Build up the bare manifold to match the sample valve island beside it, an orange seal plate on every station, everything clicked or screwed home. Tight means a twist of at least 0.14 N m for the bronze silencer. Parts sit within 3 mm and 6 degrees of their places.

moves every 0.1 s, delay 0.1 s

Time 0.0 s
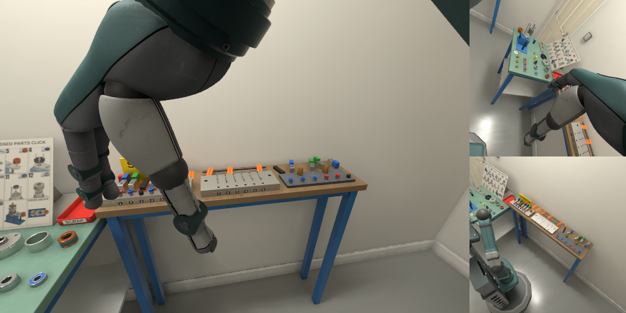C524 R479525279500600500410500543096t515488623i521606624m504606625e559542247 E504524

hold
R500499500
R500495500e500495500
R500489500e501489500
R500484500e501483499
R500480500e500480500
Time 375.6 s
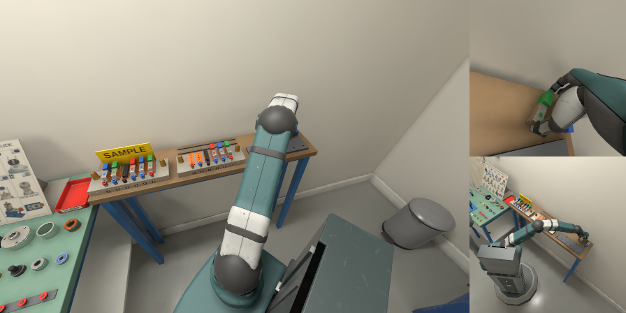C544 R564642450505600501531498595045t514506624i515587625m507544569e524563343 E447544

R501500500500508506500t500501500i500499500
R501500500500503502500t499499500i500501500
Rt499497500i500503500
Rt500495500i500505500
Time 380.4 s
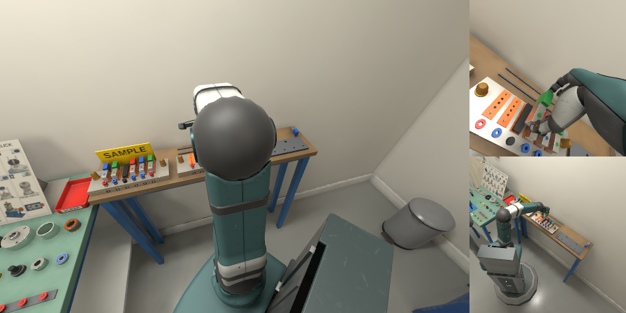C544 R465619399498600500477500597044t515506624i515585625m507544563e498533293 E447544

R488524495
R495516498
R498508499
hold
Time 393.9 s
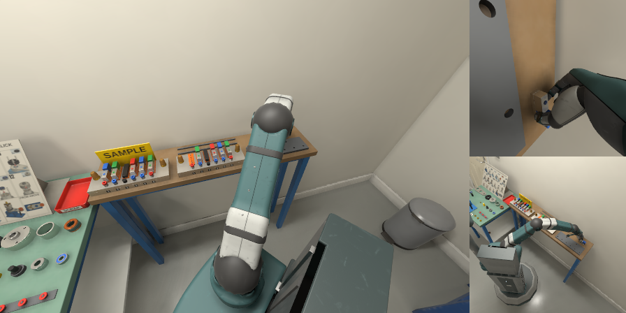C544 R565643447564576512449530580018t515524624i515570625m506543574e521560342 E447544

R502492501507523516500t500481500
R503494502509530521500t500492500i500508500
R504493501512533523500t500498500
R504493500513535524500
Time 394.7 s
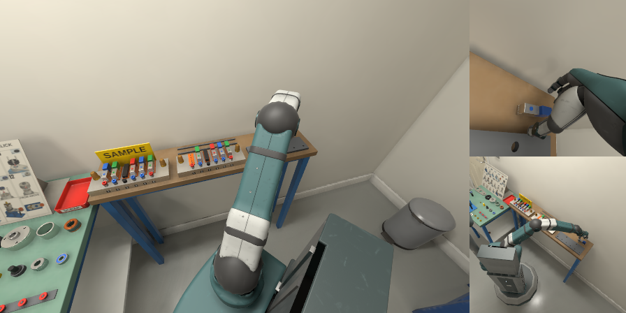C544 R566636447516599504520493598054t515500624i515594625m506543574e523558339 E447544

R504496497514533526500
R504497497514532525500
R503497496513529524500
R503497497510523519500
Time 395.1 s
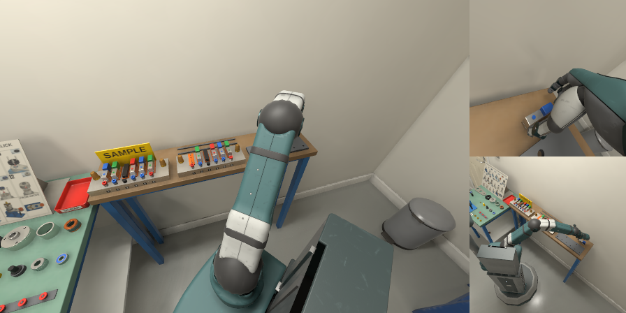C544 R566635447485596524566492574054t515500624i515594625m506543574e524555335 E447544

R502498498507516513500
R501500499504508507500
hold
hold
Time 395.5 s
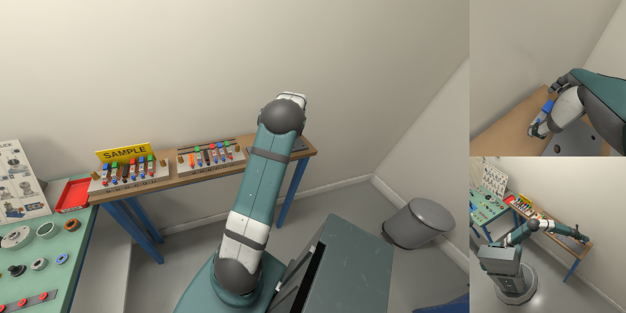C544 R567634447474588540584500555054t515500624i515594625m506543574e524554334 E447544

R501494499502501501500
R501490498504504502500
R502495496510509505500
R502505495515512508500
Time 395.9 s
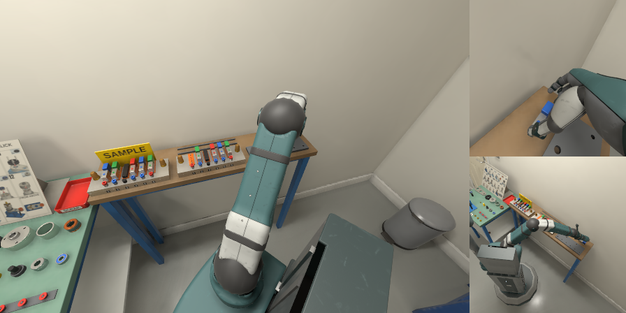C544 R567631446474586543585500552054t515500624i515594625m506543574e523553332 E447544

R502510495515512508500
R502508496512509507500
R502504498507505504500
hold
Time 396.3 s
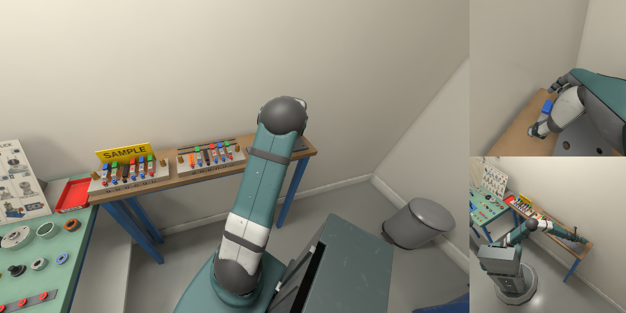C544 R568633445474573563592500538054t515500624i515594625m506543574e523551331 E447544

hold
hold
R500509500
R500517500
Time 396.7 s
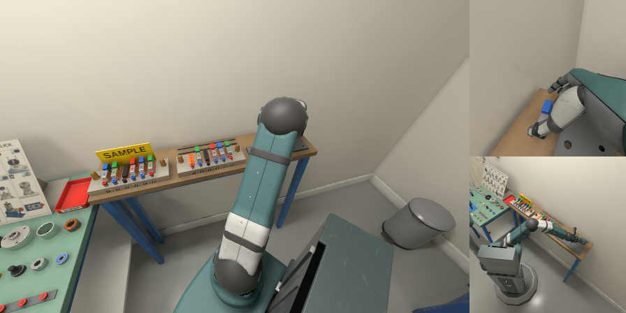C544 R568634445474572565593500537054t515500624i515594625m506543574e523552331 E447544

R500520500
R500517500501500499500
R500510500
R500504500500500500500
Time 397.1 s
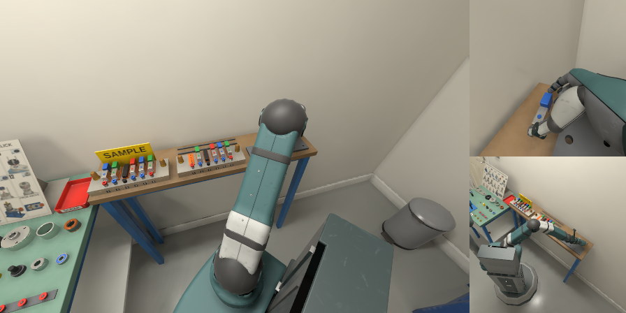C544 R568641445474571565593500537054t515500624i515594625m506543574e525554334 E447544

hold
Rt500506500i500496500
hold
Ri500496500
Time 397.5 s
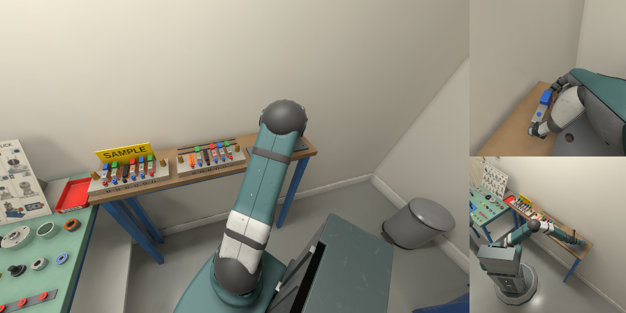C544 R568642445474571565593500537050t515503624i515592626m506543574e525555334 E447544

Rt500505500i500496500
Rt501500500i500496500
Rt500499500i500496500
Rt500504500i500497500
Rt500506500m500500497
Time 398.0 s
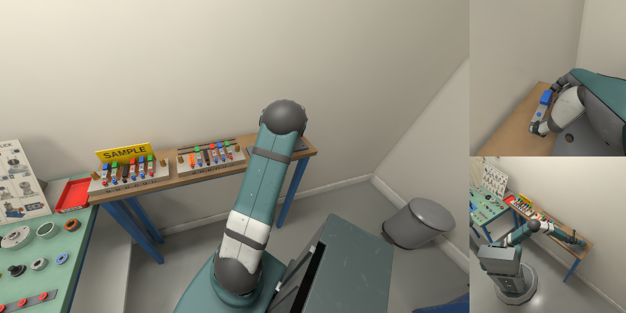C544 R568642445474571565593500537046t515504624i515587625m506543574e525555334 E447544

Rt500507500
Ri500497500m500500497
Rm500500497
Ri501495500
hold
R500500500499499499500
R499499501494495495500
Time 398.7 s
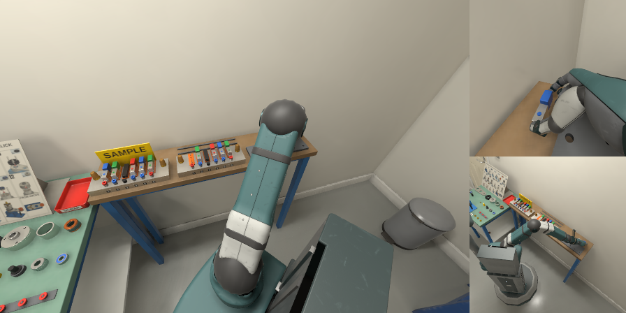C544 R568642445474571565593500537044t515507624i515588625m506543569e525555334 E447544

R499498502489489490500
R499497503485485486500
R499498504483482485500
R499498504482481485500
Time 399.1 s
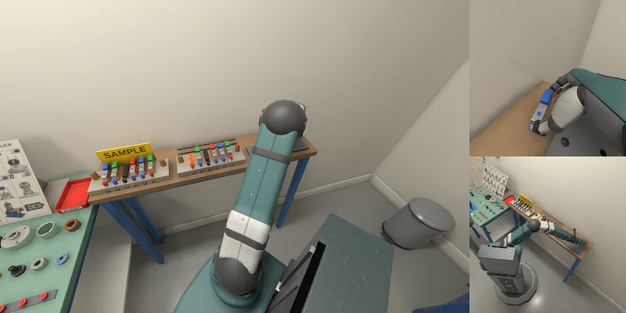C544 R568642446476583551587494549044t516506624i516588625m506543569e525555334 E447544

R499499504482480485500
R499499503483479486500
R498499503484479487500
R498499503486481489500
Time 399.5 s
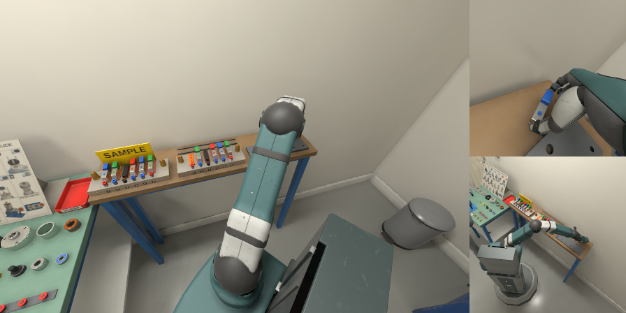C544 R568642446485596522567494574044t516507624i516588625m506543569e525558337 E447544

R499499503490485492500t500503500i500497500
R500500501495492496500t500501500i500499500
R500500500498497499500t500499500i500501500
Rt500497500i500503500
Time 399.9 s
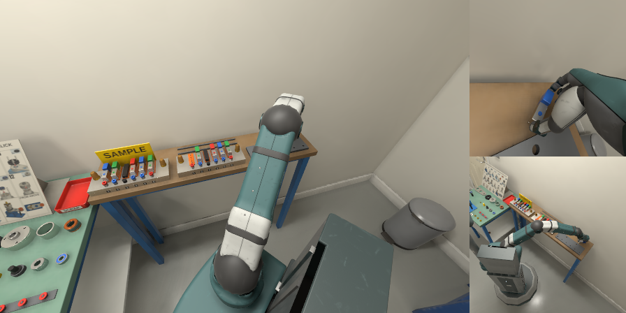C544 R568642446494600504550499587044t515506624i516588625m506543569e526561341 E447544

R499500500500500500500t500495500i500505500
Rt500494500i500505500m500500502
Ri500503500m500500504
Rt500498500m500500504
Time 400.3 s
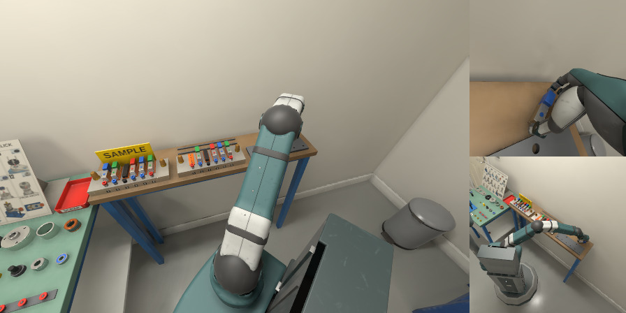C544 R568642446494600504549500587051t515502624i515593625m506543569e526561341 E447544

Rm500500503
hold
hold
R502499500500501500500
R503499500500502501500t500506500i500493500m500500501
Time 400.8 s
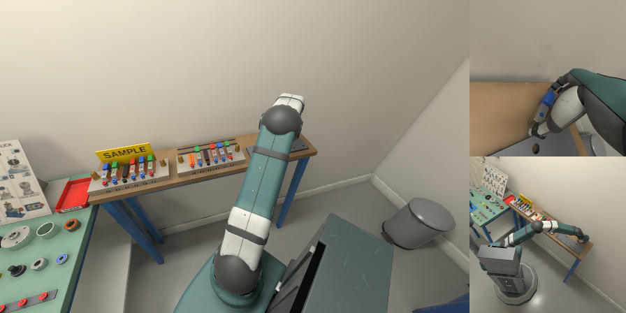C544 R567642446494600504549500587054t515500624i515594625m506543574e526561341 E447544

R503499500
Rt500506500i500494500
R500500499t500506500i500494500
Rt500502500i500497500
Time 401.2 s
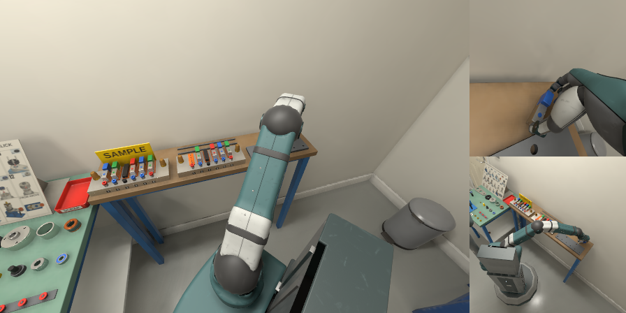C544 R568641446493600504551500586045t515505624i515588625m506543574e526561341 E447544

Rt500508500i500490500m500500498
Rt501516500i501483500m500500497
Rt501521499i501478499m500500497
R500500500t501521499m500500497
Rt501522498i501479498m500500497
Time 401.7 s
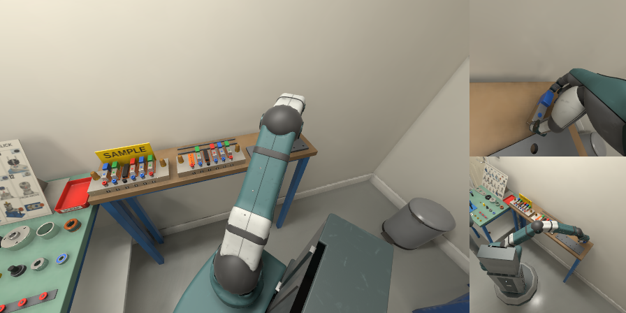C544 R568641446493600504551500586043t515506624i515586626m506543571e526561341 E447544

Rm500500497
Ri502479498m500500497
hold
R500498500m500500497
R500485500
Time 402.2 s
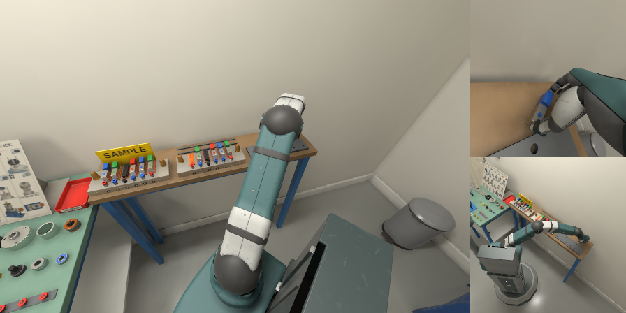C544 R568641446493600504551500586043t515507624i515586626m506543567e526561341 E447544

R499470500m500500497
R496455498
R490449495500499500500
R473457488500496500500m500501499
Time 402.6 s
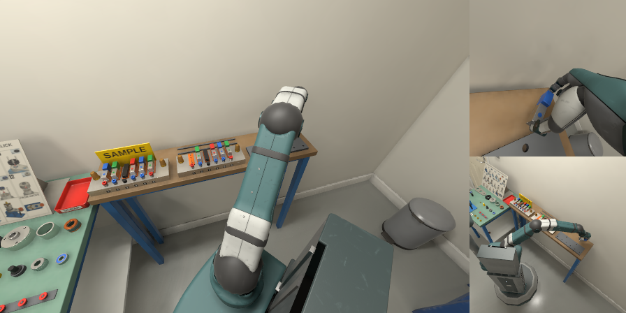C544 R567628446493600504550500586043t515507624i515586626m506543564e525558338 E447544

R455472480500494500500
R442486474500492500500
R437495471500491500500
R433500471499490500500
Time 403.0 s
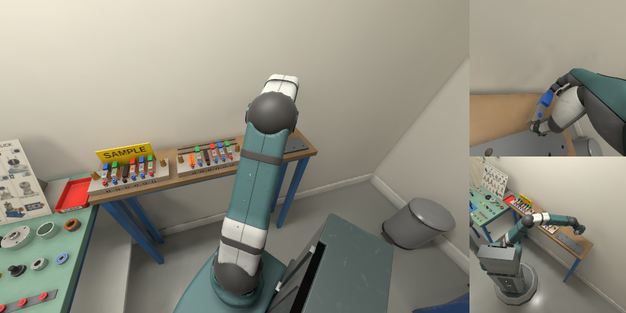C544 R549617437493600504543499591043t515507624i515586626m506544563e517547327 E447544

R432500471499489500500
R431500471499488500500
R431500470499488500500
R431500470499488501500
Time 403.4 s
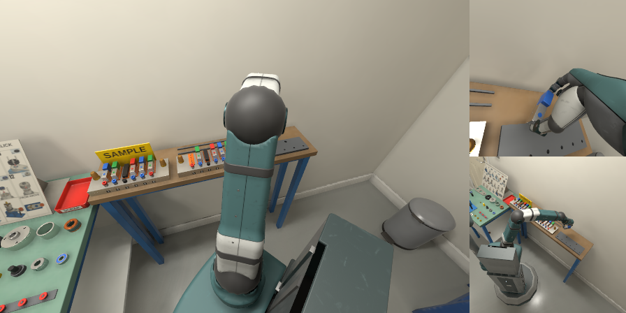C544 R521617425493600503527499596043t515507624i515586626m506544563e507539313 E447544

R430500471499487501500
R429501471499486500500
R430501471499485500500
R429500470499484500500
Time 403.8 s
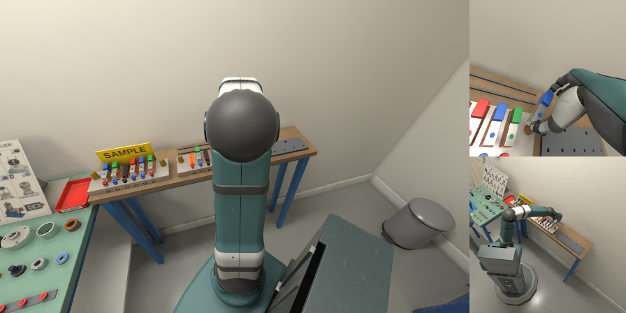C544 R494618412493600501508500600043t515507624i515586626m506544563e501535301 E447544

R429500470500484501500
R429500470500484501500
R432502471499484501500
R441510475499486500500
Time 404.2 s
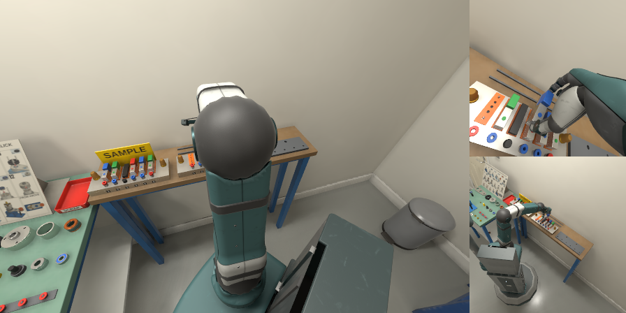C544 R467617401493600499486500599043t515507624i515586626m506544563e498533293 E447544

R452521480499489500500
R470526488500493501500
R485526494
R494517497
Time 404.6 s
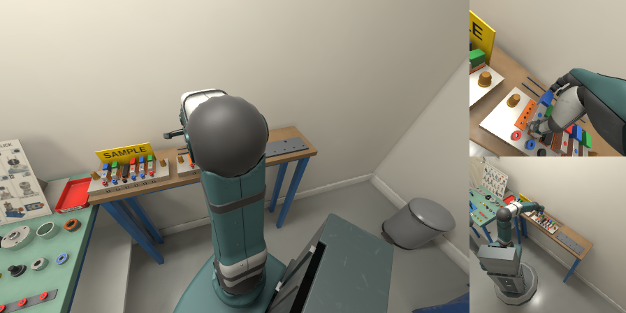C544 R452626394493600498472500596043t515507624i515586626m506544563e496534294 E447544

R497509499
hold
hold
hold
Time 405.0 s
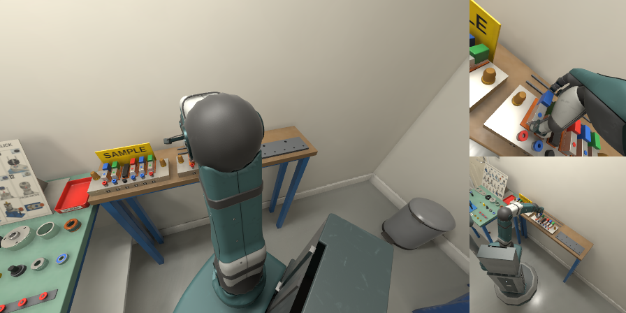C544 R451629394493600498472500596043t515507624i515586626m506544563e495534296 E447544

R500502499500501501500
R500504499
R500504500
R500503500
R500504500
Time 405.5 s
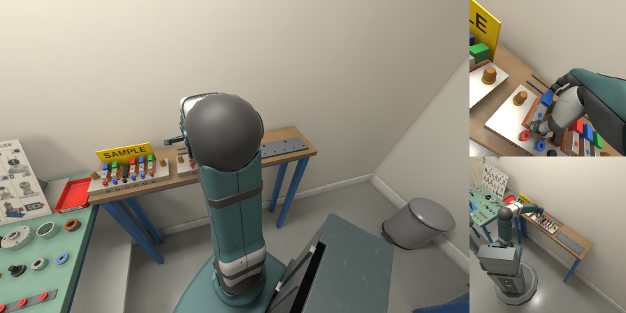C544 R451630394492600498473500596043t515507624i515586626m506544563e495534297 E447544

R500504500
R500503500
hold
hold
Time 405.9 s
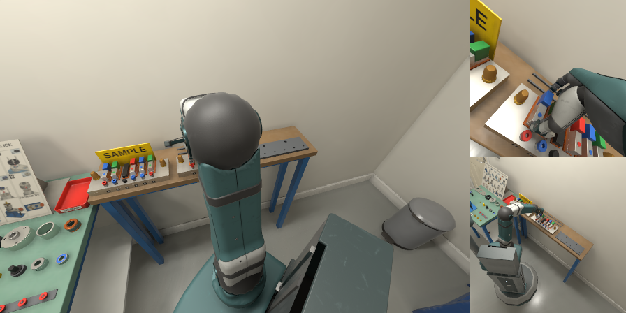C544 R451632393492600498473500596043t515507624i515586626m506544563e494534298 E447544

hold
R500500500t502532495i502468494m500501500
R500501500t503541492i503461491
R500503500i504460490
R500505500t504541491i505460490
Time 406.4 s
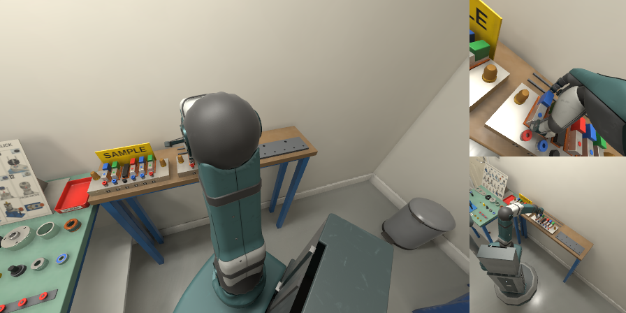C544 R451632394492600498473500596043t515507624i514585625m506545563e494534298 E447544

R500507500t503542491
R500510500
R500513500
R500516500
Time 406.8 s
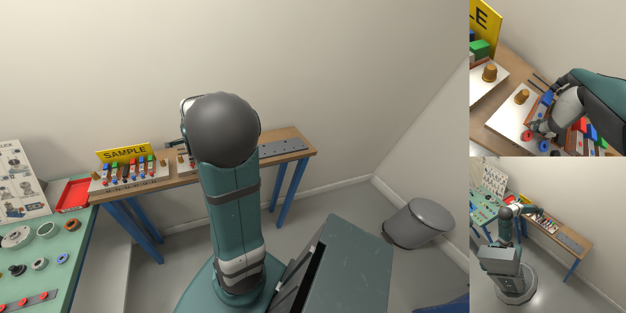C544 R450633394491600499473499596043t515507624i516584625m506545563e494534299 E447544

hold
R500515499
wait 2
R500507499
R500501499
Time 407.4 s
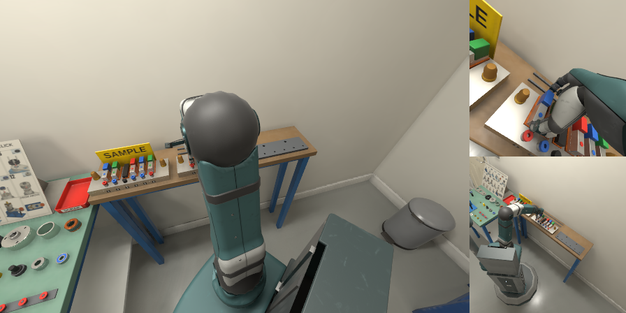C544 R450633394491600499473499596043t515506624i516584625m506545563e493534300 E447544

R500498500
R500496499
R500496499
hold
